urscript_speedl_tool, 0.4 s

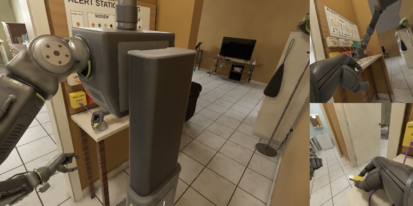R -289 521 731, -7 66 -75, -100 0 9, 1, tips 12 29 105, 13 49 106, 6 37 57, -8 34 52, -18 33 46. L -299 555 504, 59 63 51, 2 62 -79, 17, tips 12 -19 104, 13 -60 106, 6 -37 62, -8 -34 55, -18 -33 50. Base. Camera 1386, 3 44 90, 100 -7 0

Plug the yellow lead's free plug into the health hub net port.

speedl(in_tool([0.053, -0.003, -0.039, -0.05, 0.17, 0.25]), a=5) # right
rq_move(255) # right
set_thumb([0.000, 0.002, -0.002]) # right
set_index([0.000, -0.003, -0.002]) # right
set_middle([0.000, 0.000, -0.006]) # right
set_ring([0.000, 0.000, -0.006]) # right
set_little([0.000, 0.001, -0.002]) # right
speedl(in_tool([0.000, 0.000, 0.000, 0.00, 0.00, 0.00]), a=5) # left
rq_move(202) # left
set_thumb([0.000, 0.000, 0.000]) # left
set_index([0.000, 0.000, 0.000]) # left
set_middle([0.000, 0.000, 0.000]) # left
set_ring([0.000, 0.000, 0.000]) # left
set_little([0.000, 0.000, 0.000]) # left
set_base([0.000, 0.000, 0.000])
